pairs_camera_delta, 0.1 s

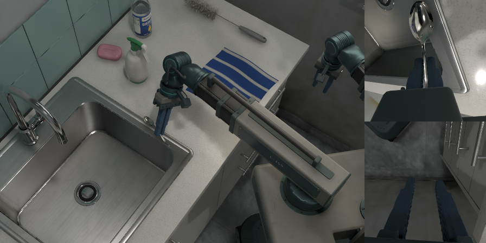R 467 -119 1800, -1 48 88, -78 -55 29, 30. L -71 31 1670, -24 84 49, 74 -18 65, 6. Camera 2436, 1 -48 -87

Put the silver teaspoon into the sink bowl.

R: position x=+0 y=+0 z=+0 | L: position x=-39 y=+31 z=-9 rotation rx=+2.0 ry=+2.6 rz=-2.0 grip=-6
